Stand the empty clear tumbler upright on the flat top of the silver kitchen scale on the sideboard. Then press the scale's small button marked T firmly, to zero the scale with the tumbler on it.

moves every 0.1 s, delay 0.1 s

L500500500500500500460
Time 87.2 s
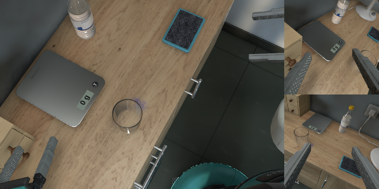C571 R560650331414548518513488598080e653673309 L446676278507554584591462517080e487681195

L504502502499502501460
L509504506499505503462
L517508511498508505500
L524512515497512507500
L529514517496514508500
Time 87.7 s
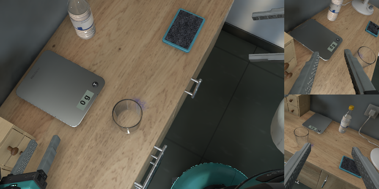C571 R560650331414548518513488598080e653673309 L451678282511556582594467510044e487682195

L531515518495515508500
L532515519495516509500
L532515519495516509500
L531515518496516509500
L531515518496516509500
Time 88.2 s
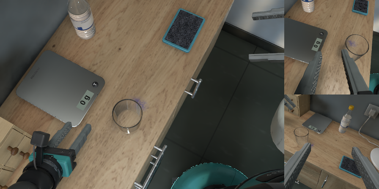C571 R560650331414548518514488598080e653673309 L466686291523566572597481487038e483680198

L530514517496515508500
L527514516496514508500
L522511513496511506500
L515507509497508504500
L508504505499505503500
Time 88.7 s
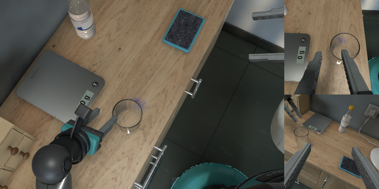C571 R560650331414548518514488598080e653673309 L482694301530575558592493461038e474675204

hold
hold
L500501500
L501507503
L501514506
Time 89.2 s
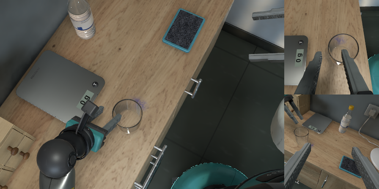C571 R560650331414548518514488598080e653673309 L483695302530576557591495458038e473674205

L502520509
L503523512500499499500
L505523513
L506520513501500500486
L506515511
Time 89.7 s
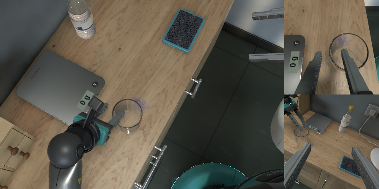C571 R560650331414548518514488598080e653673309 L485706308531576557591494459037e473676208

L505511508
L503506505
hold
hold
L500500499500500500476
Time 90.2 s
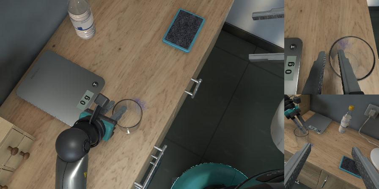C571 R560650331414548518514488598080e653673309 L487710311531575558591495459024e473678210

hold
hold
hold
hold
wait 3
L498491501
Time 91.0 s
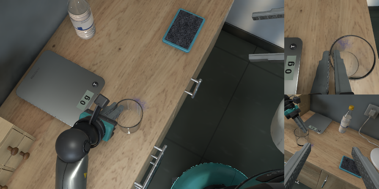C571 R560650331414548518513488598080e653673309 L487710311531575558591495459008e473678210

L496480502499499500500
L489469504500496500500
L482465507500492500500
L474475509500487500500
L469489511500482500500
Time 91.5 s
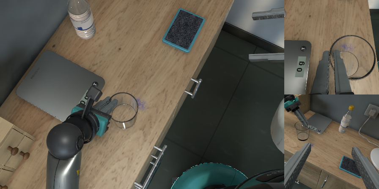C571 R560650331414548518513488598080e653673309 L482699312527576559593495464007e469673213

L467497512500480499500
L467499512500480500500
L466499511500480500500
L467499511501480500500
L467499510501480500500
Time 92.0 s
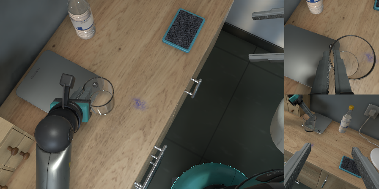C571 R560650331414548518514488598080e653673309 L465696318505576565600495499007e467672216

L467499510500481500500
L467499510500481500500
L467499509500480500500
L467499509500480500500
L467500509500481500500
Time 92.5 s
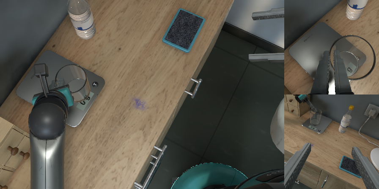C571 R560650331414548518514488598080e653673309 L447696323481576562594495535007e465671222

L469508509500483500500
L473515508501486500500
L481517505501492500500
L490515503500497500500
L497508501
